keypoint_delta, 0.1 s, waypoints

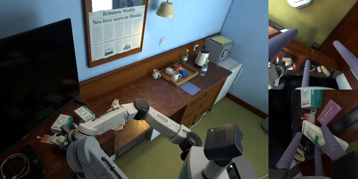R -315 862 585, -63 72 29, 68 34 64, 65. L -101 724 285, 0 100 0, -7 0 -100, 116. Camera 1205, 6 62 78, 100 -9 0

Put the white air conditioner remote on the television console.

R465520475515506513480491483 L500500500
